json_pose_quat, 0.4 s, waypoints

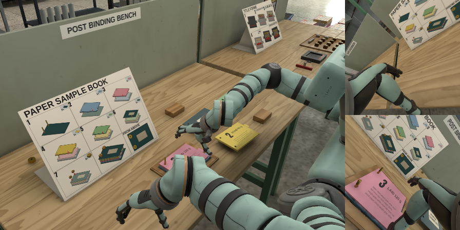R 540 92 71, -1 -4 -100, 100 -2 -1, 81, tips 13 -31 89, 18 110 89, 4 110 91. L 413 450 144, 0 0 -100, -88 -48 0, 81, tips 13 10 103, 18 -89 104, 3 -90 105. Base. Camera 94 729 711, 54 -64 -55, -76 -65 1
{"right": {"position": [0.540, 0.092, 0.071], "rotation": [0.011, 0.713, 0.701, -0.015], "gripper": 0.081, "thumb": [0.013, -0.031, 0.089], "index": [0.018, 0.110, 0.089], "middle": [0.004, 0.110, 0.091]}, "left": {"position": [0.413, 0.450, 0.144], "rotation": [0.002, 0.861, -0.509, 0.000], "gripper": 0.081, "thumb": [0.013, 0.010, 0.103], "index": [0.018, -0.089, 0.104], "middle": [0.003, -0.090, 0.105]}, "base": [0.000, 0.000, 0.000]}

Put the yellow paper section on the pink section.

{"right": {"position": [0.495, -0.048, 0.073], "rotation": [0.011, 0.732, 0.680, -0.026], "thumb": [0.013, -0.032, 0.088]}, "left": {"position": [0.413, 0.449, 0.144], "rotation": [0.001, 0.861, -0.509, 0.000]}}
